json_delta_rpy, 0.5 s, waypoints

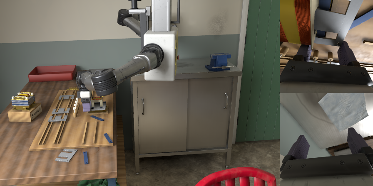R 48 -623 283, 0 0 -100, 0 100 0, 94. L 388 312 59, 0 0 -100, -23 97 0, 63. Base. Camera -167 1787 703, 16 -92 -35, -99 -16 -2

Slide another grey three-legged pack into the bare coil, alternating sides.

{"right": {"position": {"x": 0.0, "y": 0.2, "z": -0.1}}, "left": {"position": {"x": 2.0, "y": -11.5, "z": 0.6}, "rotation": {"roll": -0.1, "pitch": 0.1, "yaw": 0.0}, "grip": 0.57}, "base": {"forward": -0.1, "left": 0.0, "turn_left": 0.0}}
